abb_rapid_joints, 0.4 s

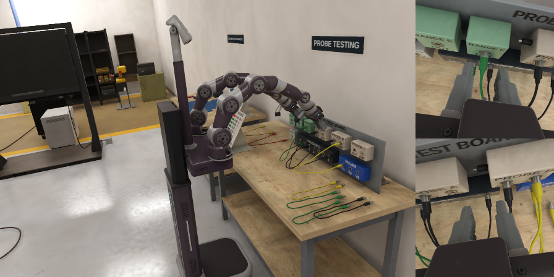R joints 2 21 29 70 2 27 -4, 639 -208 278, 55 0 -83, 1 -100 0, 28. L joints -22 21 37 60 -31 27 45, 638 10 279, 64 0 -77, -1 -100 0, 28. Torso joints 741. Base. Camera -360 -1540 867, 24 90 -35, 95 -30 -10
T_ROB_R: MoveAbsJ [1.8,21.1,28.7,69.5,2.1,27.0,-3.8], vmax, fine, tool0;
T_ROB_R: g_MoveTo 28.3;
T_ROB_L: MoveAbsJ [-21.8,20.9,37.0,60.0,-30.8,27.3,44.6], vmax, fine, tool0;
T_ROB_L: g_MoveTo 28.4;
Set_torso [740.8];
Set_base [0.0,0.0,0.0];

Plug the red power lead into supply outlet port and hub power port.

T_ROB_R: MoveAbsJ [1.9,21.1,28.7,69.5,2.2,27.0,-4.0], vmax, fine, tool0;
T_ROB_L: MoveAbsJ [-21.8,20.8,37.1,60.1,-30.9,26.9,44.8], vmax, fine, tool0;
Set_base [0.1,97.0,0.2];
